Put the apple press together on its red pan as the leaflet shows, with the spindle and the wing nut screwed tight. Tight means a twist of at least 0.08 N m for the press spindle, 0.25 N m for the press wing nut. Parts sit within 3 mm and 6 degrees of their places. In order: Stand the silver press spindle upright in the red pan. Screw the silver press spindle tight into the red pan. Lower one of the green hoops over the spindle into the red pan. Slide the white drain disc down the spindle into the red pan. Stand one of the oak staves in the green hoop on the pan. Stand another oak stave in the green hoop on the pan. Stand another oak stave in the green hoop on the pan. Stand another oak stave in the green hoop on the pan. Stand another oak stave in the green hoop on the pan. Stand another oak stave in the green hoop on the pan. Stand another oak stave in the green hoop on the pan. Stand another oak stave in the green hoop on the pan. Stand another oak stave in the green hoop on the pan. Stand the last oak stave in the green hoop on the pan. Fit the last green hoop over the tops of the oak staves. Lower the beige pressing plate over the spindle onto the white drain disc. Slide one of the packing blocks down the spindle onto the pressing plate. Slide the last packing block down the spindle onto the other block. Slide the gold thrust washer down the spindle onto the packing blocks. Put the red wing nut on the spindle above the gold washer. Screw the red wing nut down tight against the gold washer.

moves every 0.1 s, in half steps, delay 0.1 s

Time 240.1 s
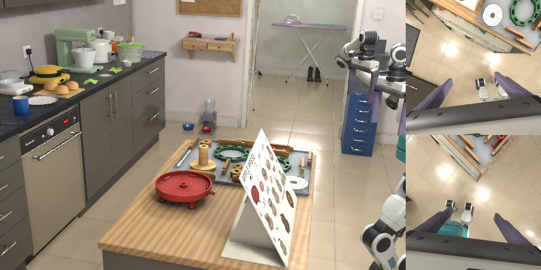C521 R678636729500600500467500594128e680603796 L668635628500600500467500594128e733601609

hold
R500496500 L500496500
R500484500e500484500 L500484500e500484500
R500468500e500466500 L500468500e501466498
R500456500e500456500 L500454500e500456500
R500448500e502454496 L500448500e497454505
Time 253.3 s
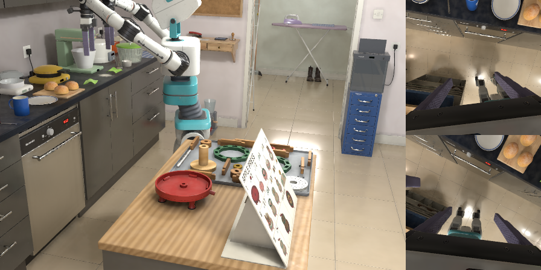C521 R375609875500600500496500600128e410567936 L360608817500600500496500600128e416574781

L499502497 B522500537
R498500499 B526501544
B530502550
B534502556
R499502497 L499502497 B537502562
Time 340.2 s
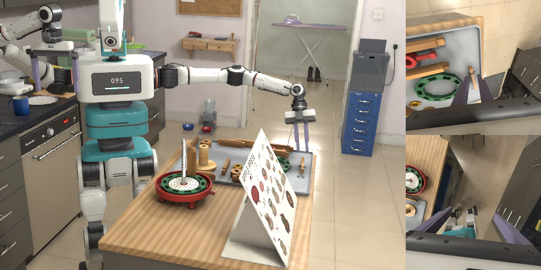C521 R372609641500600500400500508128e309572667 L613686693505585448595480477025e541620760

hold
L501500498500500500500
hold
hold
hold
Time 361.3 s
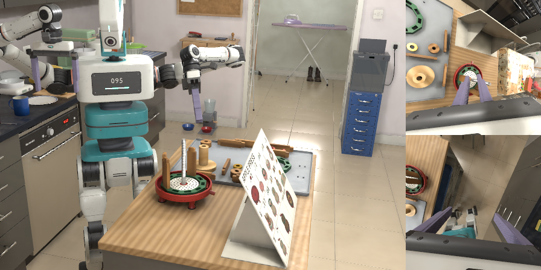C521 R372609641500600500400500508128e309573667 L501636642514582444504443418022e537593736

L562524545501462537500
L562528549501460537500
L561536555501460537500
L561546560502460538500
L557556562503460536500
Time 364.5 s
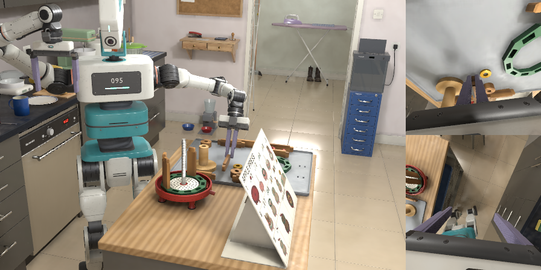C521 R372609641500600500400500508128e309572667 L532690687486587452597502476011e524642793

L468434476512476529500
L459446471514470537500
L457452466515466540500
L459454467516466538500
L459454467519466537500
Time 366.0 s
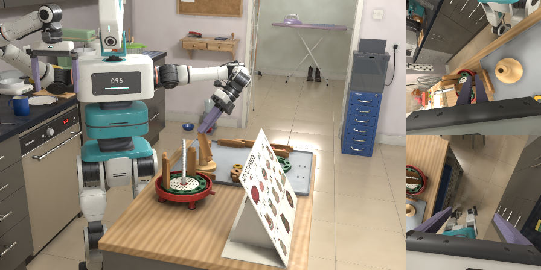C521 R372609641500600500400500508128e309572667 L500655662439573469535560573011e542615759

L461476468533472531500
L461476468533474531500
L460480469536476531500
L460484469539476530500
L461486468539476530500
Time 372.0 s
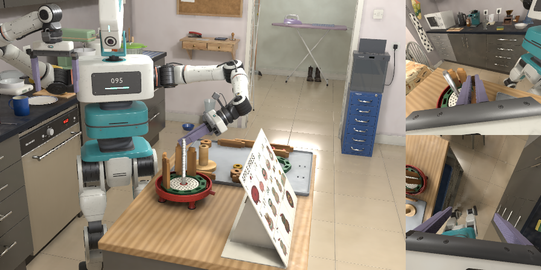C521 R372609641500600500400500508128e309572667 L482656633416551481478499598011e536606719

L500490500
hold
hold
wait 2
L500502500
L498506499499500502500
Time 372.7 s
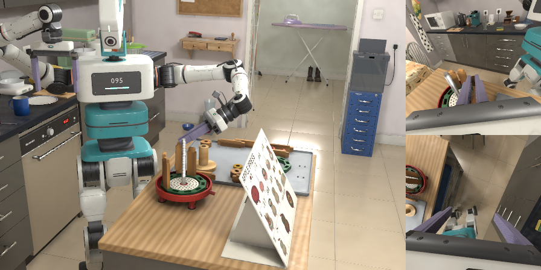C521 R372609641500600500400500508128e309572667 L482654633416551481478499598011e536606720

L497510501
L499510502
L500510500
L500512500
L500516500
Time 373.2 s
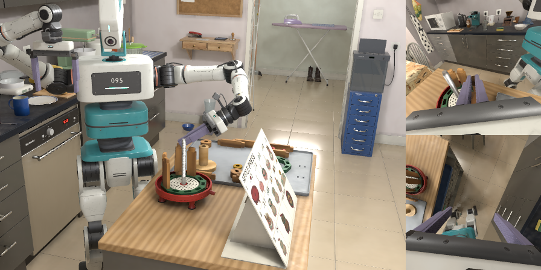C521 R372609641500600500400500508128e309572667 L482656634415550481478500598011e537607720

L500500500
hold
hold
hold
hold
hold
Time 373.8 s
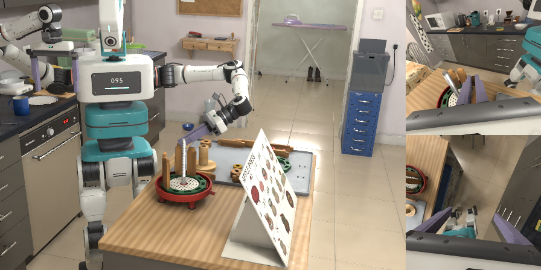C521 R372609641500600500400500508128e309572667 L482656634416550481478500598011e537607720

L500494500
L500490500
L500490500
hold
hold
hold
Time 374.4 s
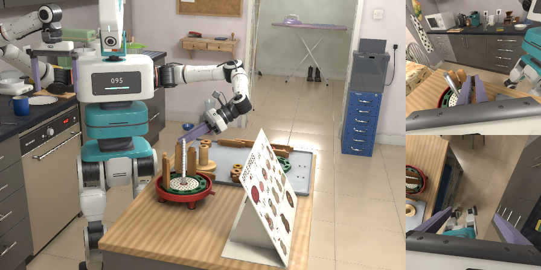C521 R372609641500600500400500508128e309572667 L482654634416550481478499598011e537606720

hold
L500502500499500497500
L501504498501500494500
L501506498501500494500
L500508500
L500510500
L502510501
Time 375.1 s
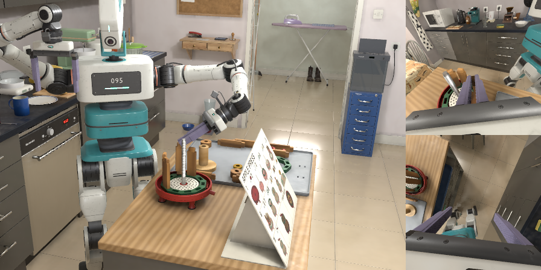C521 R372609641500600500400500508128e309572667 L482656633417553481478500598011e536605720

L500508500
L500508500
L500508500
L500510500
L500510500
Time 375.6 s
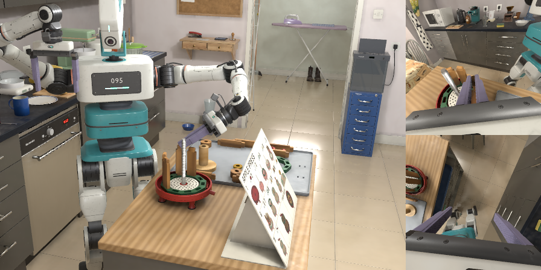C521 R372609641500600500400500508128e309572667 L482658633417553481478500598011e536606720

L500510500
L500506500
L500504500
hold
hold
L500500500
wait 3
L500500500500500500514
L500500500500500500507
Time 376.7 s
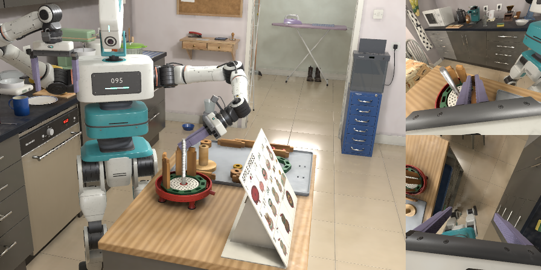C521 R372609641500600500400500508128e309572667 L482660633417553481478500598011e536607719

hold
hold
L502494501
L506474501
L520462513499500493500
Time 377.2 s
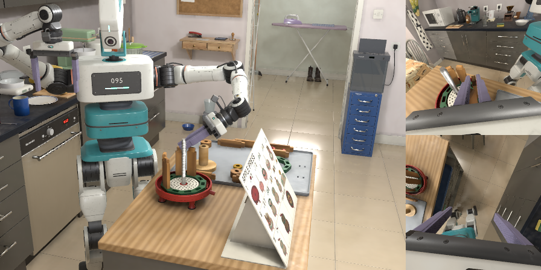C521 R372609641500600500400500508128e309572667 L482659634417553481478500598018e536607719

L545466535497502480500
L566480558493504467500
L583502574492506455500
L593520584492506448504e518508589
L597528586493508446500
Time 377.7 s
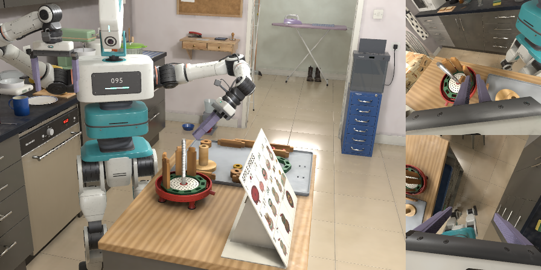C521 R372609641500600500400500508128e309572667 L498654647435573480482511598018e539602733

L599532587494510447500
L599536587497510446500
L597538586497510446500
L598538584497510446500
L598540584500510445500
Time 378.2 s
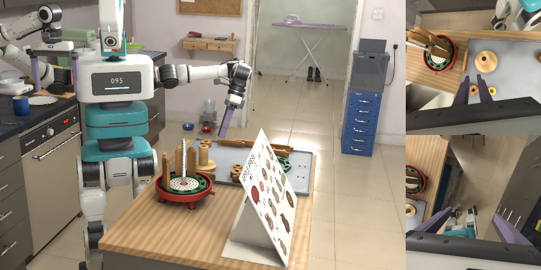C521 R372609641500600500400500508128e309573667 L524663671475595479498522598022e542612757

L596542583502512446500
L597544582503512447500e477572565
L602546577504510450500e470572561
L603546574506508451500e463566560
L602546573506508451500e455558567
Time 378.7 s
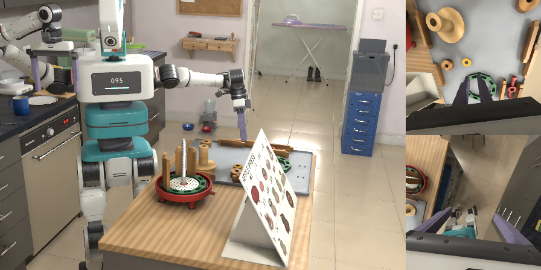C521 R372609641500600500400500508128e309572667 L551674692520596479517517597022e536632776

L595546572507508454500e448550572
L578544574508508456500e440542574
L557540571507508461500e435534570
L538530557505506469500
L521518536504502480500
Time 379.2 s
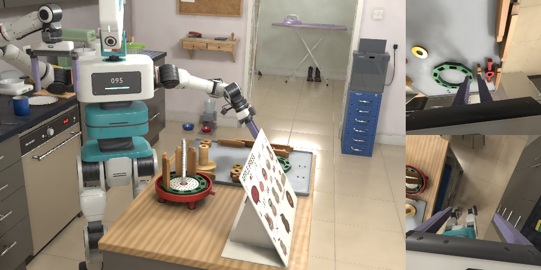C521 R372609641500600500400500508128e309572667 L572686713555581482528502596022e518646797

L509508516503500490500
hold
hold
L500500500500500500500
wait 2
L500520500
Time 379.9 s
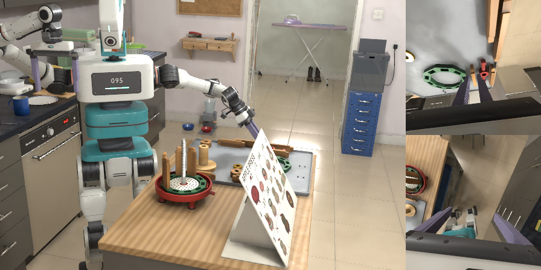C521 R372609641500600500400500508128e309572667 L573687715559579482529500596022e516646799

L502538501
L502544501e499492506
L500540500500500500478e503482506
L500524500e503484506
hold
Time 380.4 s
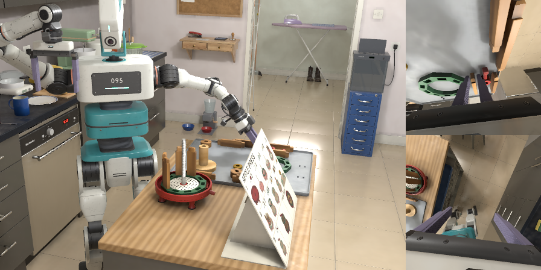C521 R372609641500600500400500508128e309572667 L573696715559579483528500596022e516644800

hold
hold
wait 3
L499478497
L498454492499500502500
L488438471493496510500
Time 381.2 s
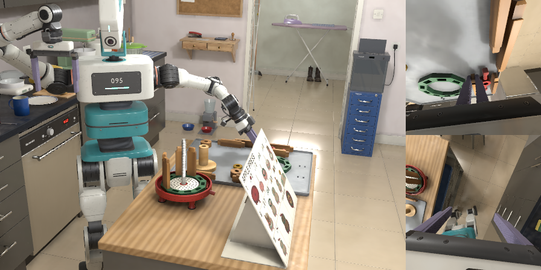C521 R372609641500600500400500508128e309572667 L573695715559579482528500596011e517643800

L478434447485490519500e539496457
L464438419480486528500e556490434
L449448400477484535500e562474422
L430454399476482540500e557464424
L416456407476482540500
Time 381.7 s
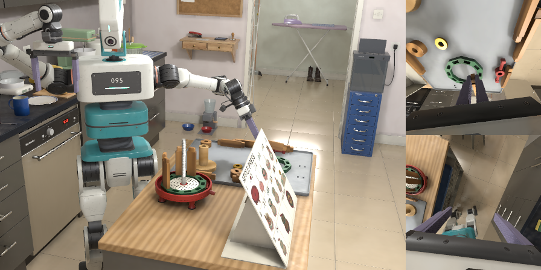C521 R372609641500600500400500508128e309572667 L566679698544586475517519597011e528639787

L409456412478480541500
L409458412480480541500
L415460404481480544500
L421462398480480546500
L422464395482478547500
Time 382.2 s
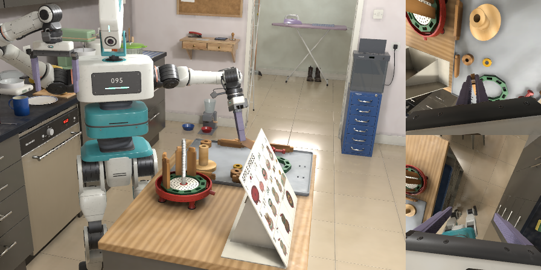C521 R372609641500600500400500508128e309572667 L542667673515592464487538592011e539624769

L423466393483478548500
L424468391485480549500
L425470390487480550500
L428472389490480549500
L431474388491480550500
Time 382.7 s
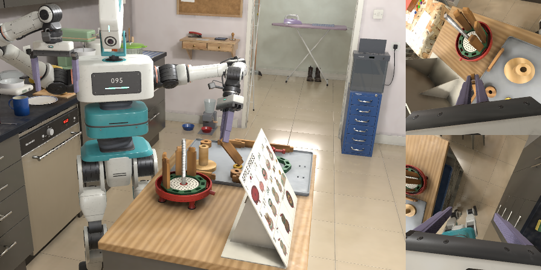C521 R372609641500600500400500508128e309572667 L521658644483586452452535580011e542608750

L433478387492480553500
L436480386492480553500
L445488391495482547500e481500417
L454496403498486542500
L471514437498492529500
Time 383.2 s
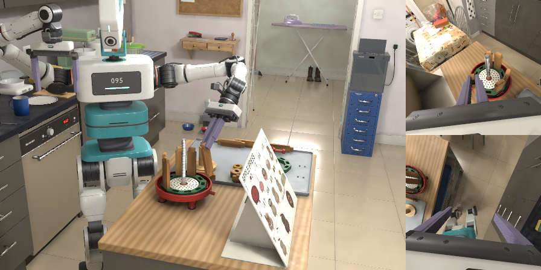C521 R372609641500600500400500508128e309572667 L503652613455569443428510569011e538603727

L489530469497496514500
L500524491
L503510499
hold
hold
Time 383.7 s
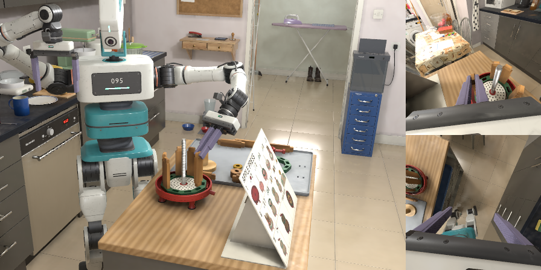C521 R372609641500600500400500508128e309573667 L499655604448561441425500566011e536607719

hold
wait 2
L500502500500498500500
L502506501
L501508503
L499510502
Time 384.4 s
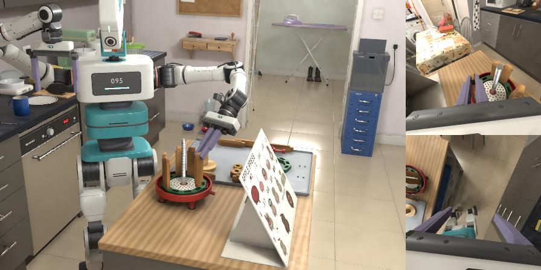C521 R372609641500600500400500508128e309573667 L500656604449561440424500565011e537608720

L499510502
L500510500
L500510500
L500510500
L500510500
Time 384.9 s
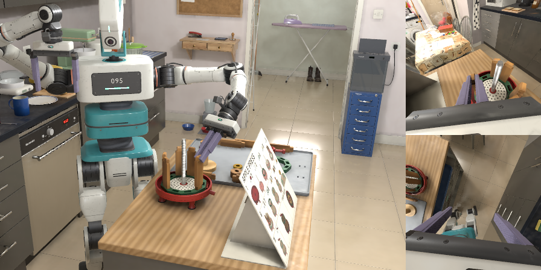C521 R372609641500600500400500508128e309573667 L499659605449561440424500565011e537609720

L502512501
L502510501
L502510501
L500510500
L500510500
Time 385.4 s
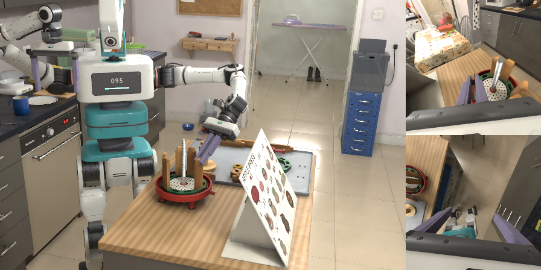C521 R372609641500600500400500508128e309573667 L499662605449561440424500565011e537610720

L500508500503500499500
hold
hold
hold
L500500500
hold
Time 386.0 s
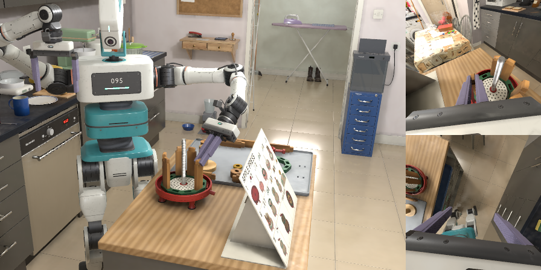C521 R372609641500600500400500508128e309573667 L499662605449561440424500565011e537610719

L500500500500500500500
hold
L500500500500500500515
L500500500500500500507
hold
hold
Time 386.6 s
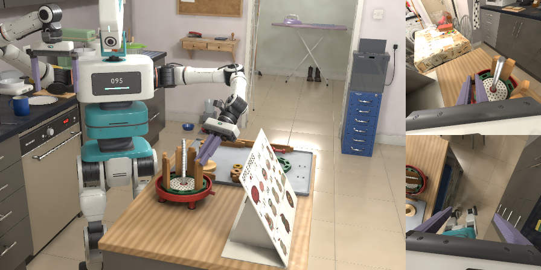C521 R372609641500600500400500508128e309573667 L499662605449561440424500565011e537610719

hold
hold
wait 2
L502494501
L503478504
L503456511500500496500
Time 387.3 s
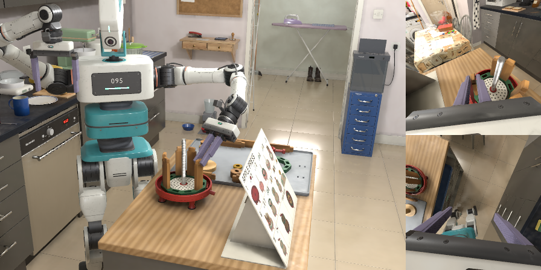C521 R372609641500600500400500508128e309573667 L500662605449561440424500565018e537610720

L501432523500504484500
L496422532500508470500
L489430542502512458500
L486446547504516450500
L486462547505518448500
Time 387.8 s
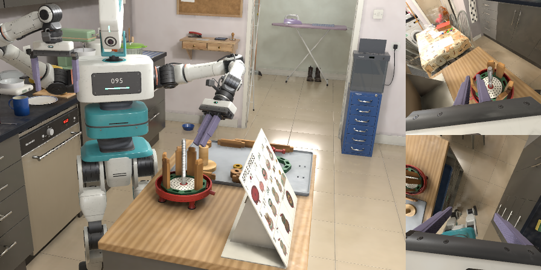C521 R372609641500600500400500508128e309573667 L499645612459571443429515569018e536599725

L488478548507518449503
L487492550510520448500
L487502550511522449500e473448495
L486508547511522449495
L487516550513522450500
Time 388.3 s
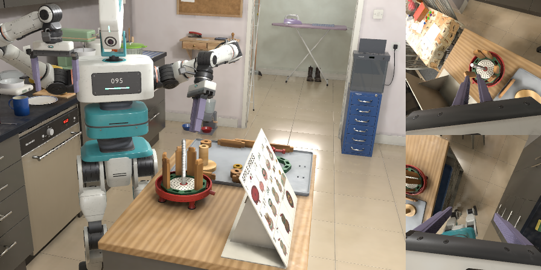C521 R372609641500600500400500508128e309573667 L495640625489588453456538582021e531585726

L487524550517522452500
L487532550518522453505
L487544550520522454500
L487556550522522455500
L489572551524522456500
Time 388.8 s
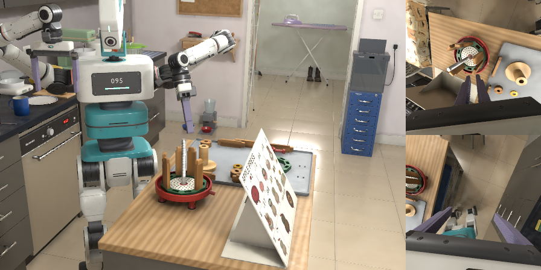C521 R372609641500600500400500508128e309573667 L492647639522591466493536593016e522574720

L490588549524520459500e451502426
L488602543525518461500e449522409
L488606539522516467500e454548403
L491602534520514472500e466568411
L492588528516510479500e475576428
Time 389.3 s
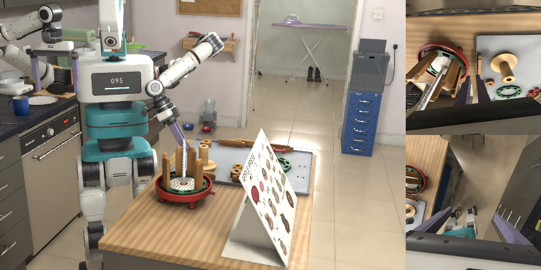C521 R372609641500600500400500508128e309572667 L488672651551584479520512597016e510577699

L495566518512506486500e482562449
L496542512506504492500e491542470
Le499520488
L499504502
hold
